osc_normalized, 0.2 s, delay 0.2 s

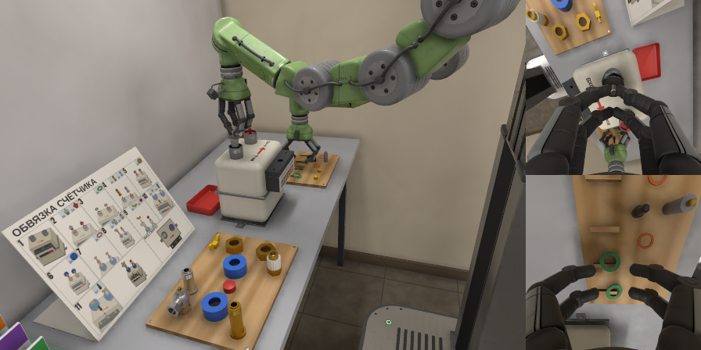R 515 -333 750, 0 4 -100, -100 -4 0, 42, tips 18 -29 131, 18 29 131, -18 29 131, -18 -29 131. L 607 -30 987, 0 0 -100, 94 -34 0, 3, tips 18 9 146, 18 -10 146, -18 -5 145, -18 5 145. Base. Camera 147 891 1370, 35 -81 -46, -93 -36 -7

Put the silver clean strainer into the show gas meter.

[0.000, 0.000, 0.000, 0.000, 0.000, 0.000, 0.33, 0.000, 0.000, 0.000, 0.000, 0.000, 0.000, 0.000, 0.000, 0.000, 0.000, 0.000, 0.000, -0.003, -0.001, -0.054, 0.000, 0.000, 0.000, 1.00, 0.000, 0.000, 0.000, 0.000, 0.000, 0.000, 0.000, 0.000, 0.000, 0.000, 0.000, 0.000, 0.000, 0.000, 0.000]
